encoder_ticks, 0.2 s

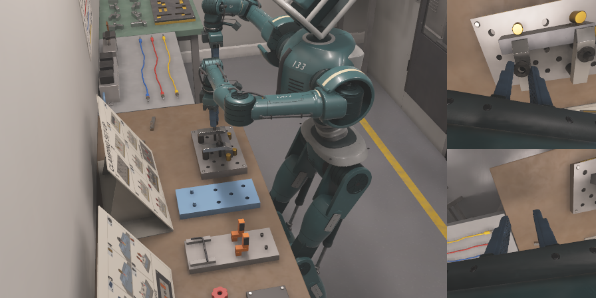R joints 114 91 -86 134 -70 110 -125, 267 -348 227, 0 0 -100, 15 99 0, 35. L joints 92 -6 -93 90 92 -87 65, 346 -123 109, 0 0 -100, 51 86 0, 23. Torso joints 424. Base. Camera 776 1389 1108, -24 -78 -58, -95 31 -3
3344,3084,1071,3577,1254,3300,631,35,3098,1981,995,3072,3097,1057,2788,23,424,0,0,2048

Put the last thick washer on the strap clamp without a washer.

3344,3084,1071,3577,1254,3300,631,35,3097,1983,994,3070,3096,1058,2784,13,424,0,0,2048
